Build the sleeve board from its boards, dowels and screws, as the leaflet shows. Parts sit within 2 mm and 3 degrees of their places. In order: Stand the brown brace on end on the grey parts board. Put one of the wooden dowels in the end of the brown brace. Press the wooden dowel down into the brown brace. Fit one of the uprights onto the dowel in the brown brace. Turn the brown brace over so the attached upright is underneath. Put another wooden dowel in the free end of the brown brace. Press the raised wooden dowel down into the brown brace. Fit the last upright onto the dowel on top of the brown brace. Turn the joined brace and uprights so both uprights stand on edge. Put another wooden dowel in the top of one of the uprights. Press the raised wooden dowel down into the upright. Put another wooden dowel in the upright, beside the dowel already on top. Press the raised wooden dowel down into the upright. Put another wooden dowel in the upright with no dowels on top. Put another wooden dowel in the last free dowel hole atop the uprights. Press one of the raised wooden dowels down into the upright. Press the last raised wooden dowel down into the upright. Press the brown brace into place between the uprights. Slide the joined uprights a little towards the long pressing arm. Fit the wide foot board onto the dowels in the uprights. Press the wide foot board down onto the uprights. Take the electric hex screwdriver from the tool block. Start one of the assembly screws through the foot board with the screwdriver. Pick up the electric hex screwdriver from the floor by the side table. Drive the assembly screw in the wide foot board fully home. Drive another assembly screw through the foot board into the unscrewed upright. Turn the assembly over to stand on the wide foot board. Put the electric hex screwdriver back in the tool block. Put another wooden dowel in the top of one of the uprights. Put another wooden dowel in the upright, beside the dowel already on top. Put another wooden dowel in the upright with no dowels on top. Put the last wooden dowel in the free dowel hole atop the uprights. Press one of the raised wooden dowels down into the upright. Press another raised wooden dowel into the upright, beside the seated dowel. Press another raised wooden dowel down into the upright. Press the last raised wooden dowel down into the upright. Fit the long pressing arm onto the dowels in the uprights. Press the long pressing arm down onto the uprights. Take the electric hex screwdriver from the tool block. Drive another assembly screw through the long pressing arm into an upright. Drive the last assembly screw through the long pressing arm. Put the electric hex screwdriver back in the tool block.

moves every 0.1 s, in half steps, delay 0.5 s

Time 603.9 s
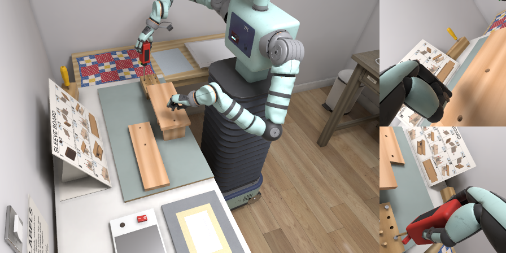C545 R449694570491599504429496430034t519513604i515561605m502559605e488649656 L489711485471595515595531490000t518463568i514460604m505463562e589711457

hold
hold
hold
hold
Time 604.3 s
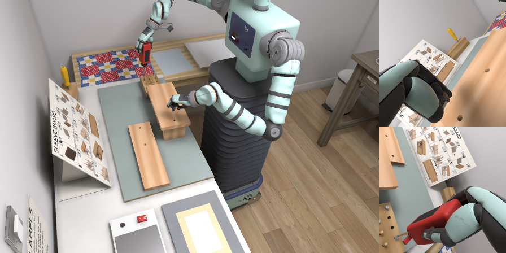C545 R449695570490599503429495430034t519513604i515561605m502559605e488649656 L489710485471594515595531490000t518463568i514460604m505463562e589711457

hold
R500502500
R500500500
R502496499
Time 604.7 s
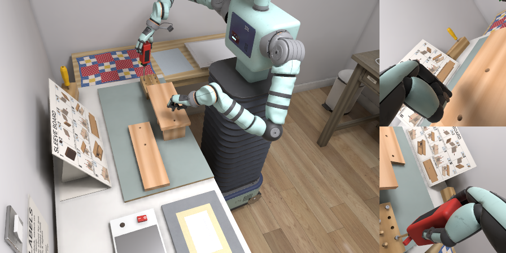C545 R449695570490599504429496430034t519513604i515561605m502559605e488649655 L489711485471594515595531490000t518463568i514460604m505463562e588711457

hold
R506494499
R504496500
R504498500
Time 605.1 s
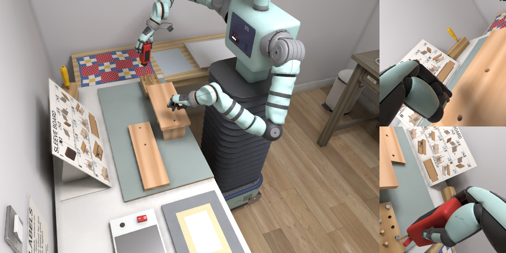C545 R449695570491599504428496430034t519513604i515561605m502559605e488650655 L489711485471595515595531490000t518463568i514460604m505463562e588711457

R503500501
hold
R502498499
hold
